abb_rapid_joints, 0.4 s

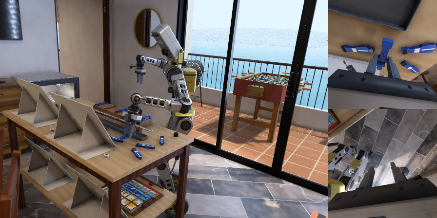R joints 81 86 -66 131 -81 102 15, 299 -330 188, 0 0 -100, 51 -86 0, 46. L joints -15 65 25 96 55 -87 40, 361 585 57, 21 21 -95, -72 69 0, 27. Torso joints 429. Base. Camera 301 1919 610, -10 -95 -29, -99 9 5
T_ROB_R: MoveAbsJ [80.7,86.2,-65.6,131.2,-80.6,101.8,15.2], vmax, fine, tool0;
T_ROB_R: g_MoveTo 45.9;
T_ROB_L: MoveAbsJ [-15.0,64.6,25.3,95.6,55.0,-87.1,40.0], vmax, fine, tool0;
T_ROB_L: g_MoveTo 26.9;
Set_torso [429.4];
Set_base [0.0,0.0,0.0];

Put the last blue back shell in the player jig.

T_ROB_L: MoveAbsJ [-6.3,69.8,14.3,110.4,58.9,-94.0,56.0], vmax, fine, tool0;
T_ROB_L: g_MoveTo 0.0;
